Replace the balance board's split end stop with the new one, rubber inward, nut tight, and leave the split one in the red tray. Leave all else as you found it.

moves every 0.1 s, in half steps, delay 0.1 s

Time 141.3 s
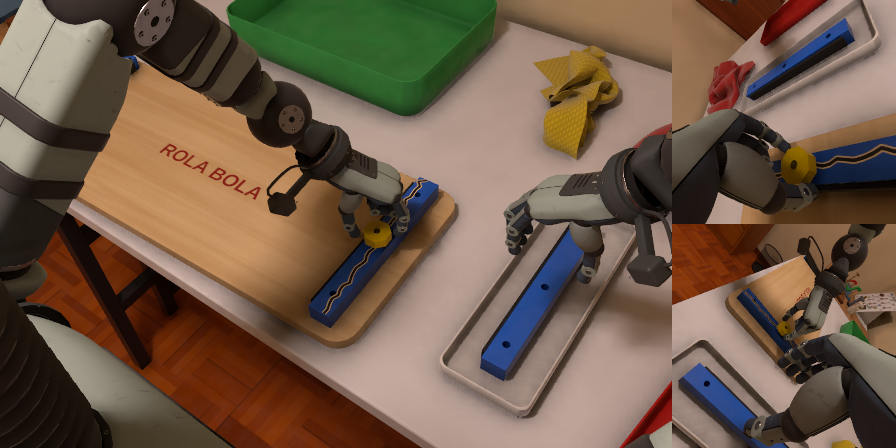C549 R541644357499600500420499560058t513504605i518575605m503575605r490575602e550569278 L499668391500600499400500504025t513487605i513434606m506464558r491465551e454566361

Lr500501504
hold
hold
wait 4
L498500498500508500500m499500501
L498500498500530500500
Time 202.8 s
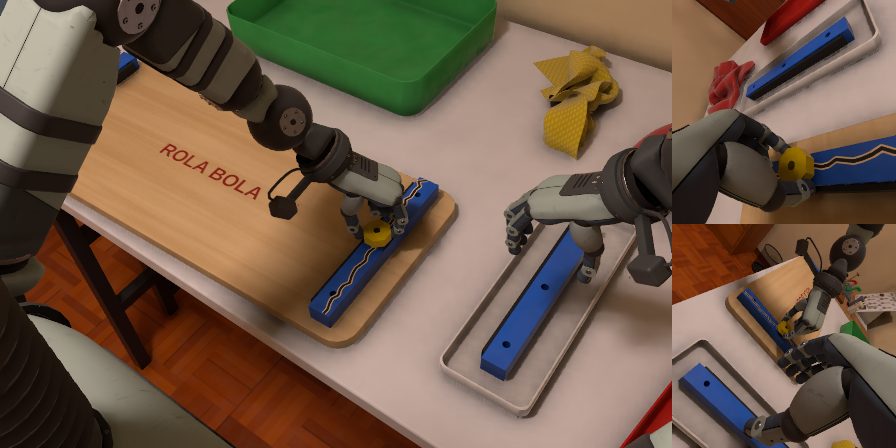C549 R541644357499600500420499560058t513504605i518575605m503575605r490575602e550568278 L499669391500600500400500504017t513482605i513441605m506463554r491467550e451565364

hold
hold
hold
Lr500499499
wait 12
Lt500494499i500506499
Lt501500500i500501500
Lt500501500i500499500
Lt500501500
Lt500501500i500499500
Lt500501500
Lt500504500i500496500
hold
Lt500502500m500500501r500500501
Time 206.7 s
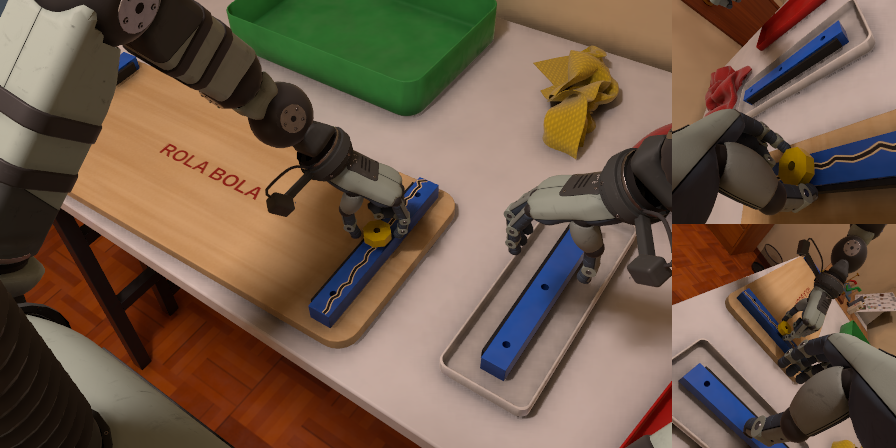C549 R541643357499600500420499560058t513504605i518575605m503575605r490575602e550569278 L499668391500600500401500512025t513487605i512435606m506464562r491467555e451566365

L498500500500560500500
L498498498500562500500
L498498498500560500500
L498500498500558500500
L498500498500556500500
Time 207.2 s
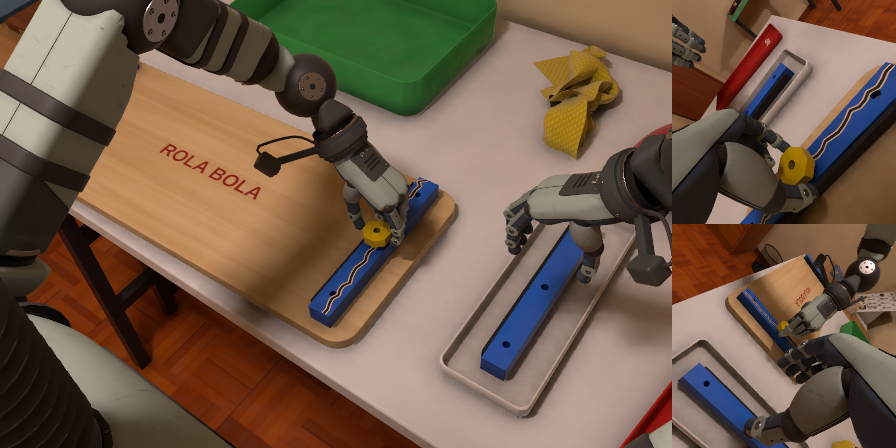C549 R541643357500600500420499560058t513504605i518575605m503575605r490575602e550568278 L499668391500600500424500564025t513487605i512435606m506464562r491467555e451573373

L498498500500554500500
L498498500500554500500
L498500498500552500500
L500500496498548500500
L498500498498548500500
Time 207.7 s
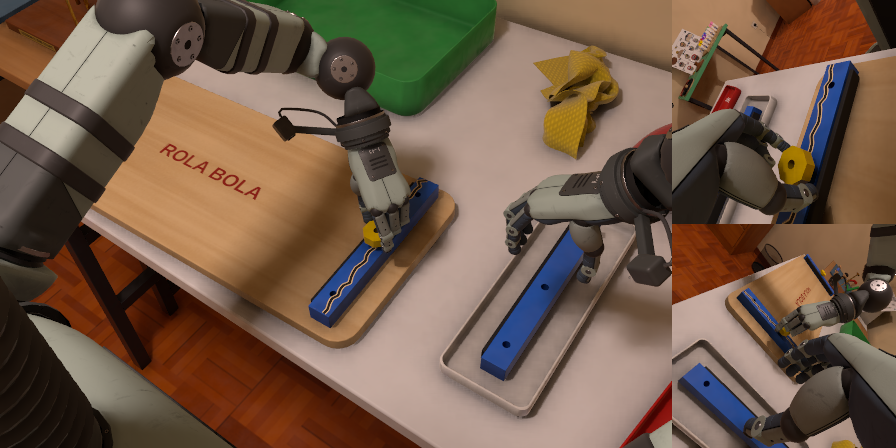C549 R541643357500600500420499560058t513504605i518575605m503575605r490575602e550568278 L499668391500600500466500594025t513487605i512435606m506464562r491467555e453584379

L498500498500546500500
L498500498500542500500
L498498498500540500500
L498498498500538498500
L496500496500538500500
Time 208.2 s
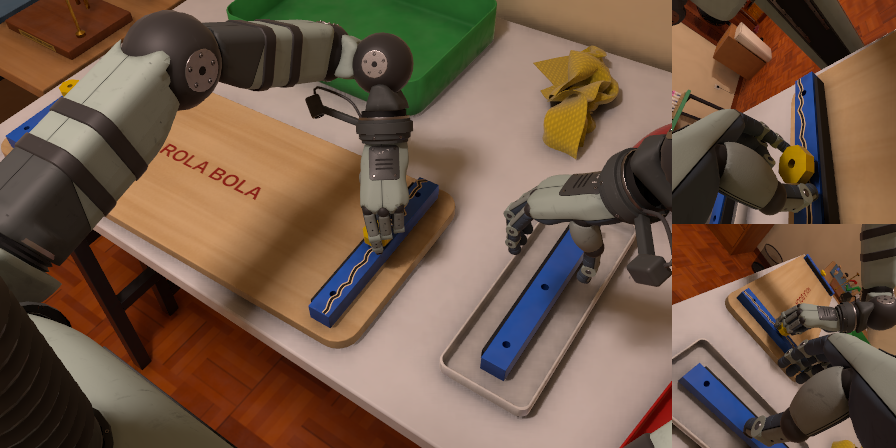C549 R541644357499600500420499560058t513504605i518575605m503575605r490575602e550568278 L499668391500600499507501600025t513487605i512435606m506464562r491467555e453597385

L496500496502544500500
L498498496502550500500
L498498496500552500500
L496500496500540500500
L496500498500520500500
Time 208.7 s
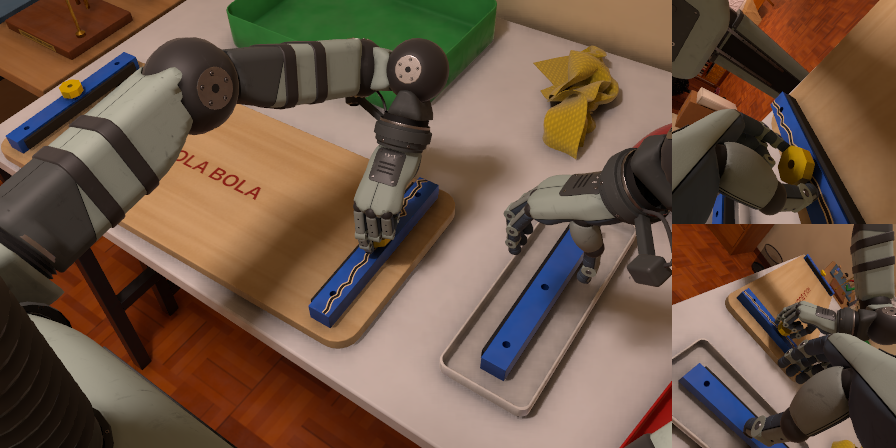C549 R541644357499600500420499560058t513504605i518575605m503575605r490575602e550568278 L499668391500600499549500587025t513487605i512435606m506464562r491467555e456604384

hold
hold
hold
L498498496
hold
hold
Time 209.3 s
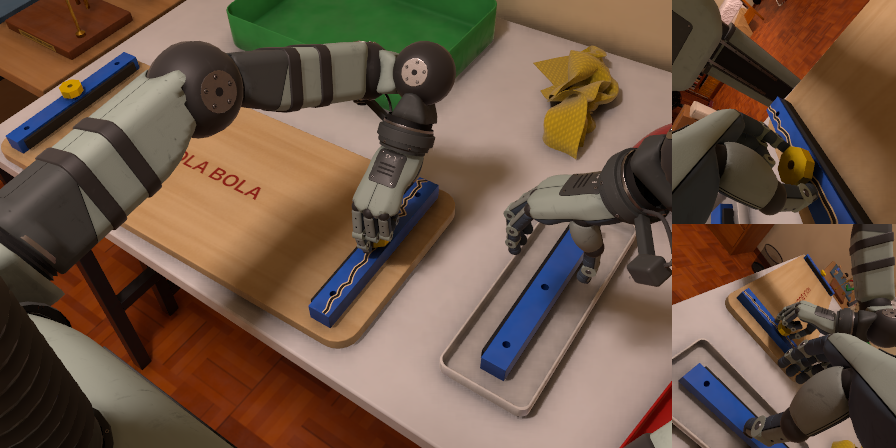C549 R541644357499600500420499560058t513504605i518575605m503575605r490575602e550568278 L499668391500600499554501584025t513487605i512435606m506464562r491467555e457605384

hold
Lt500496500i500504500
Lt500495500i500506500
Lt500495500i500506500
Lt500495500i500507500
Lt500499500i501503500
Lt500495499i501507498
Lt500491498i501511497m500500498r500500498
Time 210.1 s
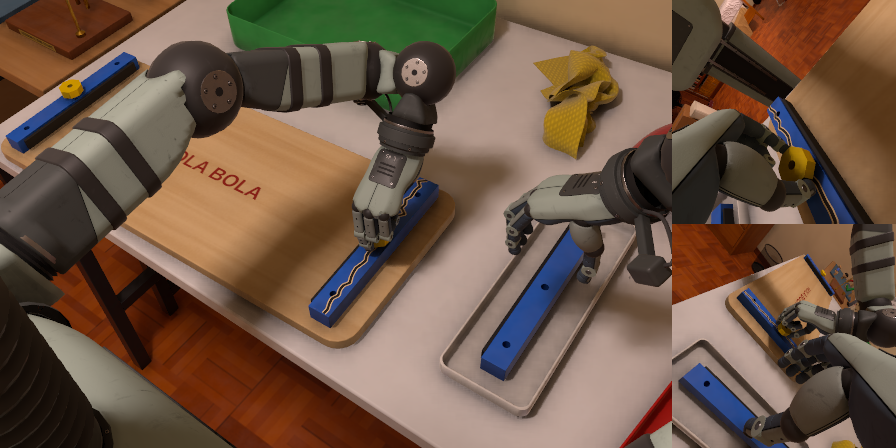C549 R541643357499600500420499560058t513504605i518575605m503575605r490575602e550568278 L499668391500600499554501584018t513482605i513440606m506464562r491467555e457605384

Lt501488497i502513496m500500497
Lr500500497
Li502512497m500500497
Lm500500497r500500498
Lr500500498
Lm500500497r500500498
hold
Lm500500497r500499498
hold
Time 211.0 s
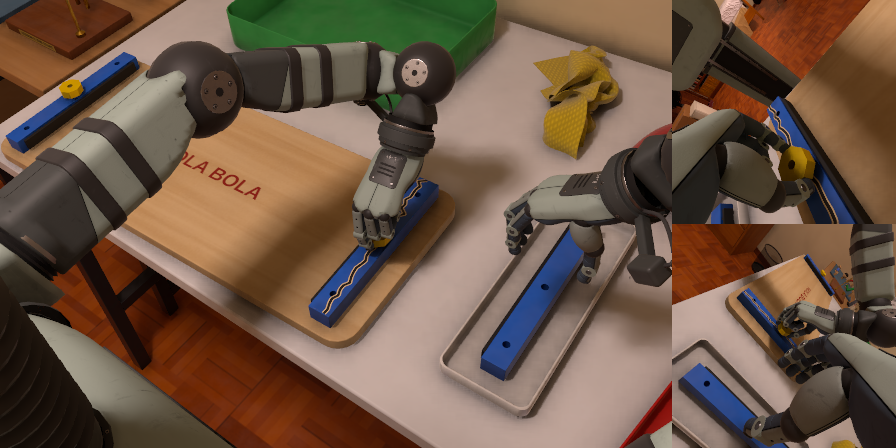C549 R541644357499600500420499560058t513504605i518575605m503575605r490575602e550568278 L499669391500600499554501584017t513482604i513440605m506464555r491466550e457605384

hold
Lm500499499r500499498
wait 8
L496498500500492500500
L498498498500480500500
L498498498500472500500
